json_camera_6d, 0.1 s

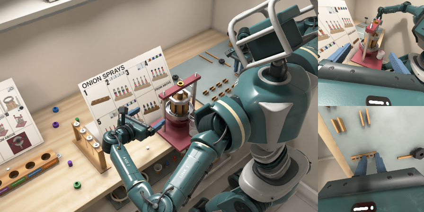R 409 -179 1700, 3 74 67, -64 -50 58, 24. L -35 39 1236, 58 -39 72, 81 37 -45, 109. Base. Camera 1057, -3 -74 -67
{"right": {"position": [0.409, -0.179, 1.700], "rotation": [-0.767, 0.445, -0.463, -0.641, -0.499, 0.583], "gripper": 0.024}, "left": {"position": [-0.035, 0.039, 1.236], "rotation": [0.092, -0.842, -0.532, 0.811, 0.374, -0.450], "gripper": 0.109}, "base": [0.000, 0.000, 0.000]}

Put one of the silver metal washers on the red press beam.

{"right": {"position": [0.409, -0.176, 1.702], "rotation": [-0.767, 0.445, -0.463, -0.641, -0.499, 0.583], "gripper": 0.022}, "left": {"position": [-0.035, 0.039, 1.236], "rotation": [0.092, -0.842, -0.532, 0.811, 0.374, -0.450], "gripper": 0.109}, "base": [0.000, 0.000, 0.000]}
